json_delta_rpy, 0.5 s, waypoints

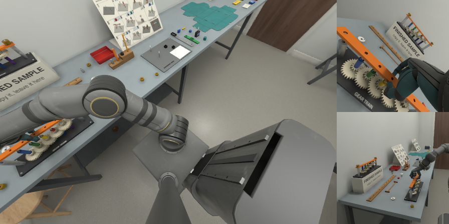R 453 397 100, 3 1 -100, 100 -1 3, 10, tips 14 23 91, 15 53 92, 5 38 53. Base. Camera -17 115 551, 31 -32 -90, -72 -69 0

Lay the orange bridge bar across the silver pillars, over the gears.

{"arm": {"position": {"x": 0.3, "y": 0.2, "z": -12.2}, "rotation": {"roll": 0.2, "pitch": -0.3, "yaw": -0.4}, "grip": 0.00, "thumb": {"thumb_x": 0.2, "thumb_y": 5.5, "thumb_z": -2.5}, "index": {"index_x": 1.2, "index_y": -7.1, "index_z": -2.9}, "middle": {"middle_x": 0.0, "middle_y": 0.0, "middle_z": -0.1}}}
